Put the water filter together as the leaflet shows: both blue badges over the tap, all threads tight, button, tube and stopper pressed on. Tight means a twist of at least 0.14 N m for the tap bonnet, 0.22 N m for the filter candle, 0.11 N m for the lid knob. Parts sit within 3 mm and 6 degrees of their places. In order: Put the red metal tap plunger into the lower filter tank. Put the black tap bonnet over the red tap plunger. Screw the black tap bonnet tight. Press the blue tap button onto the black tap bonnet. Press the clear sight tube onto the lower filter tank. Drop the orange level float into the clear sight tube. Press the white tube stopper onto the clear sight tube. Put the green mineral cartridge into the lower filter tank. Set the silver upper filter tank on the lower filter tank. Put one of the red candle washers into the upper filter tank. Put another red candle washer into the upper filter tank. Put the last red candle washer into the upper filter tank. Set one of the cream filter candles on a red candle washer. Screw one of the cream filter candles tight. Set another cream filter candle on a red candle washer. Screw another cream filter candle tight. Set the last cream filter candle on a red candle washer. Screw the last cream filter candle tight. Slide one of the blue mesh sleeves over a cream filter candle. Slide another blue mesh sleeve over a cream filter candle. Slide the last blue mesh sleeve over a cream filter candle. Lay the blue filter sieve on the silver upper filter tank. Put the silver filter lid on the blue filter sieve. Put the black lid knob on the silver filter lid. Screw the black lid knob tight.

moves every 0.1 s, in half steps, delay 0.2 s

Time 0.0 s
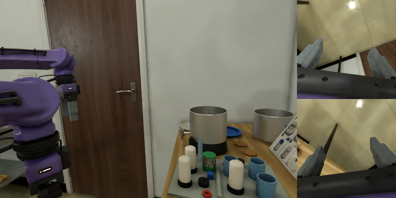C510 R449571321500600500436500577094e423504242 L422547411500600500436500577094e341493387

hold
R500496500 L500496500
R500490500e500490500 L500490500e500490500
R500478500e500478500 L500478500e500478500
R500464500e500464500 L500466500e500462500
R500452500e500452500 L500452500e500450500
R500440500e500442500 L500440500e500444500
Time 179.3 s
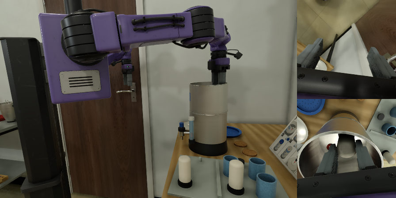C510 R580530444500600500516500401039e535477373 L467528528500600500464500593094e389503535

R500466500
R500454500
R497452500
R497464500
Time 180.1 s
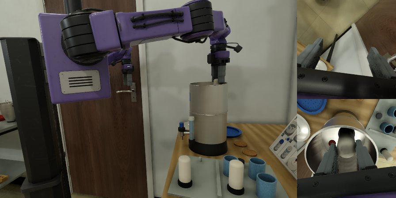C510 R580523444500600500516500401039e534473373 L467528528500600500464500593094e389503535

hold
hold
R501502499
R501508499
R501512499
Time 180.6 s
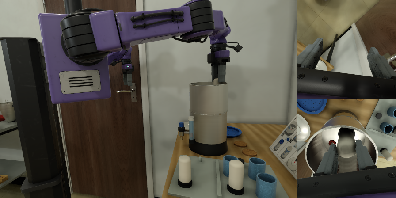C510 R580523444500600500516500401039e534473373 L467528528500600500464500593094e389503535

R500514497
R500514497
R500514497
R499514499
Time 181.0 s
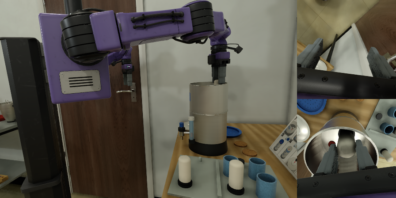C510 R580525444500600500516500401039e535474373 L467528528500600500464500593094e389503535

R499514499
R499514499
R500514500
R500514500
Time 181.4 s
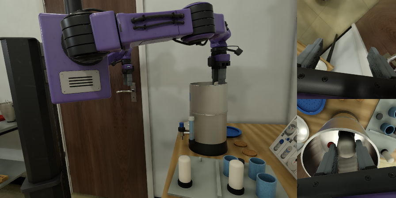C510 R580527443500600500516500401039e535476373 L467528528500600500464500593094e389503535

R500514500
R500512500
R499512499
R499510499
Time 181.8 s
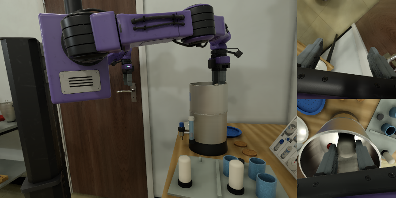C510 R580529444500600500516500401039e535477373 L467528528500600500464500593094e389503535

R499512499
R500512500
R500516500
R500498500
